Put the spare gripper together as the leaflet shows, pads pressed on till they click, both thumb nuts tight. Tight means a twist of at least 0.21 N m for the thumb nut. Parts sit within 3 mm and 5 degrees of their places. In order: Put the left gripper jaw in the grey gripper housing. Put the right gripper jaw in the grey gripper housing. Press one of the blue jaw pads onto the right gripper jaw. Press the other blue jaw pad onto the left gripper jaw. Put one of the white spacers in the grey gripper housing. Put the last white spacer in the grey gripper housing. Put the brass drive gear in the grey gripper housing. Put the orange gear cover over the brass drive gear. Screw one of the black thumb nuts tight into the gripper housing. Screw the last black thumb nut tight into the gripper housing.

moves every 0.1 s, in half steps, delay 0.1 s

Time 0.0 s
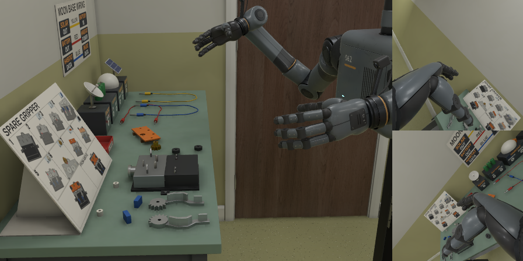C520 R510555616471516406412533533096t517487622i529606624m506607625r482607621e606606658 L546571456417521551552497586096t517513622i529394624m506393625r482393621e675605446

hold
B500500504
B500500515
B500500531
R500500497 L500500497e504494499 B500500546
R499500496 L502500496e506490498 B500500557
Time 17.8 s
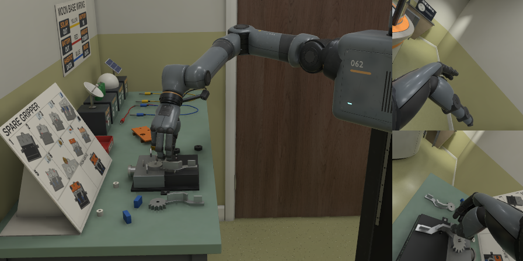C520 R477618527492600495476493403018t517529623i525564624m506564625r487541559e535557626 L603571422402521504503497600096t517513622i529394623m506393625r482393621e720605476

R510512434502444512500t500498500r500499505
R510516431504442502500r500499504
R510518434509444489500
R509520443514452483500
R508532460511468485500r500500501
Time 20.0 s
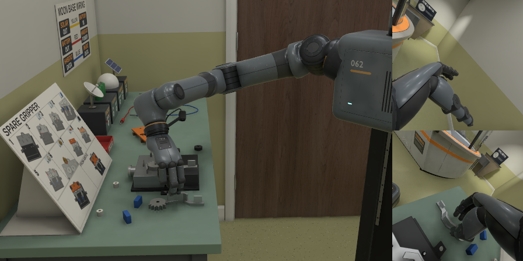C520 R480634505500600500539500408026t516526623i525568624m506568625r487540567e521585597 L603571422402522504503497600096t517513622i529394623m506393625r482393621e720605476

R500524500
hold
R502504499
hold
hold
hold
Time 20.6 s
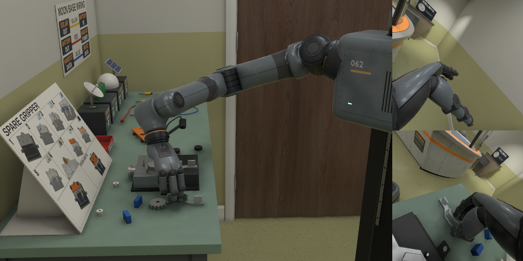C520 R480638505499600500539500408026t516526623i525568624m506568625r487540567e522586597 L603571422402522504503497600096t517513622i529394623m506393625r482393621e720605476

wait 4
Rt500504500i500496500m500494499
hold
Ri500496500m500495500
Rt500503500i500496500m500496500
Rt500503500i500496500m500496500
Rt500503500i500496500m500495500
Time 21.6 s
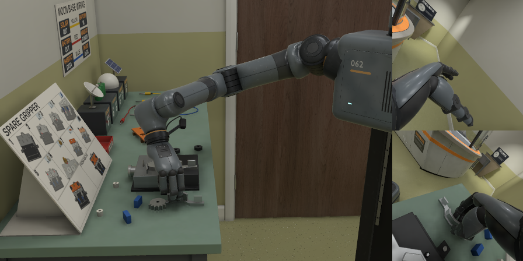C520 R480638505499600500539500408015t517530623i525563624m506561624r487540567e522586597 L603571422402522504503497600096t517513622i529394623m506393625r482393621e720605476

Rt500503500i500496500m500496500
Rt500503500i500496500m500495500
Rt500503500i500495500m500495500
Rt500504500i500495500m500495500
Rt500502500i500495500m500501500
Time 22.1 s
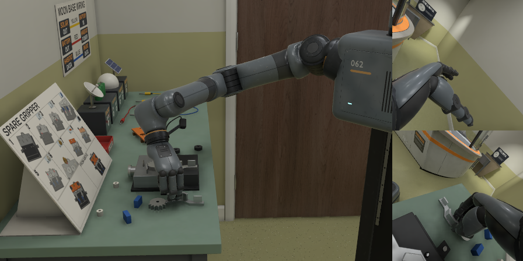C520 R480638505499600500539500408005t517534623i524556625m506555625r487540567e522586597 L603571422402522504503497600096t517513622i529394623m506393625r482393621e720605476

Rt501504499i500498499m500498499
Rt502513495i500494497m500493496r500500498
Rt503522491i499490495m500488494r500500497
R502490499t503525490i499488495m500488494
R502472499r500500497
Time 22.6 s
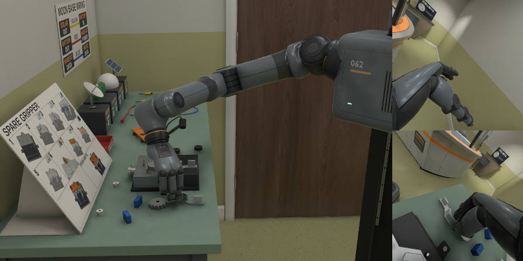C520 R480638505499600500539500408001t517536623i524554624m506553624r487541565e522586597 L603571422402522504503497600096t517513622i529394623m506393625r482393621e720605476

R501446510493500511500r500500497e500470531
R499418530485500526500i499488495
R501406554477498538500t503522490m500488493r500500497
R502414568473496549500
R502434574477496548500e561398608
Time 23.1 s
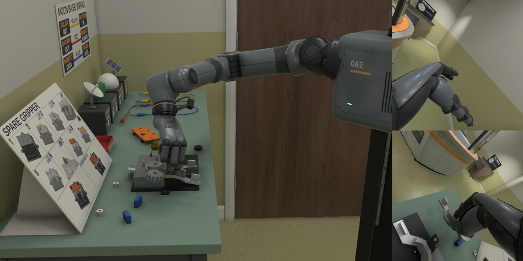C520 R479619513478597487540497408000t517537623i524555624m506554625r487541560e525577611 L603571422402521504503497600096t517513622i529394623m506393625r482393621e720605476

R501454570490496532500t502522491r500501497e552398571
R496470564500496516500e542428543
R493478563504496507500e534488534
R487494584512496490500e525528526 Le500502500
R481512605520498471500r500501499
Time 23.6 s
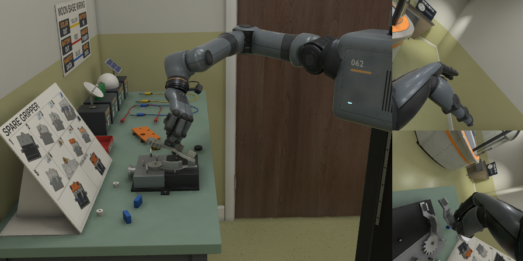C520 R478609534460590482544502410001t517537623i524555624m506553624r487542557e540560631 L603571421402521504503497600096t517513622i529394623m506393625r482393621e720605477

R479526593520496452500
R479528572518496443500
R484536547513496450500
R492542530507498465500
R498528517505500481500
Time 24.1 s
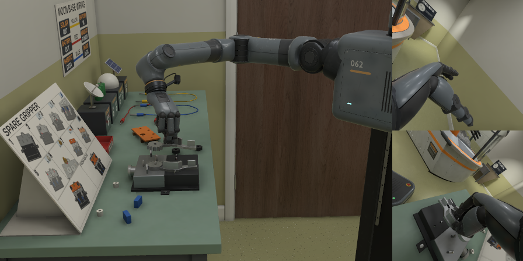C520 R475617551497600493547495412001t517537623i524555624m506553624r486542556e534565626 L603571422402522504503497600096t517513622i529394623m506393625r482393621e720605476

R501508504
hold
hold
R500506500498498501500
R500510503496496501500
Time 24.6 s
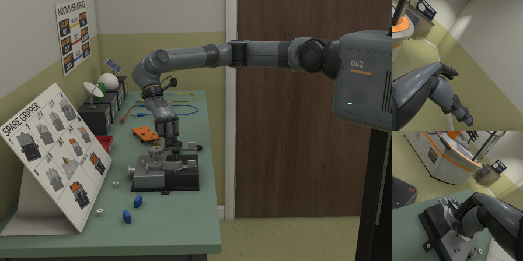C520 R475620552502600494547494412001t517537623i524555624m506553624r486542556e533569624 L603571422402522504503497600096t517513622i529394623m506393625r482393621e720605476

R500510503
R500506500
R502504499
R502504499
R500504500
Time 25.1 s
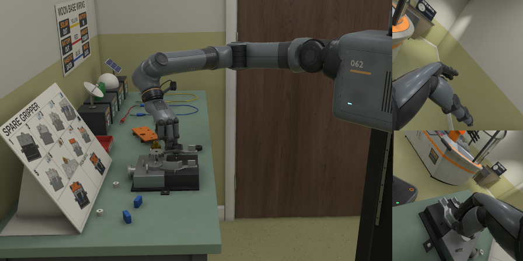C520 R476622552502600493548493413001t517537623i524555624m506553624r486542556e533570624 L603571422402522504503497600096t517513622i529394623m506393625r482393621e720605476

R500506500
hold
hold
hold
R500504500
